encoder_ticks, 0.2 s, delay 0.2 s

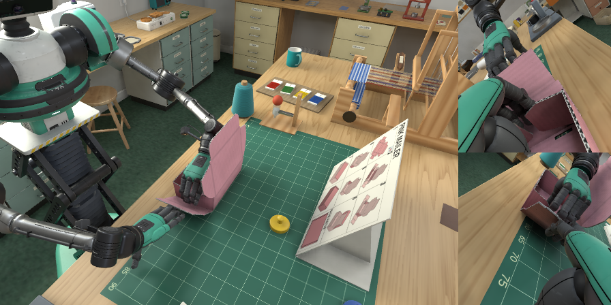R joints 60 27 -55 55 103 -78 -83, 548 -111 914, -2 19 -98, -9 98 19, 96, tips 18 -34 111, 21 129 107, 4 131 109, -13 131 105, -32 125 83. L joints 46 31 -46 74 97 -64 -67, 527 68 912, 4 -29 -96, -13 95 -29, 66, tips 15 14 122, 21 -67 125, 4 -68 125, -12 -67 122, -27 -88 109. Torso joints 330. Base. Camera 949 -414 1615, -39 66 -64, 85 53 3
2726,2357,1428,2670,3226,1159,1106,96,18,-34,111,21,129,107,4,131,109,-13,131,105,-32,125,83,2573,2403,1525,2894,3152,1321,1291,66,15,14,122,21,-67,125,4,-68,125,-12,-67,122,-27,-88,109,330,0,0,2048

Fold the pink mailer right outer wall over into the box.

2726,2356,1428,2670,3225,1160,1106,96,15,-36,106,21,130,107,4,129,108,-13,131,104,-31,125,83,2574,2404,1528,2898,3155,1319,1294,63,15,10,123,21,-66,125,4,-67,125,-12,-67,122,-27,-84,109,330,0,0,2048
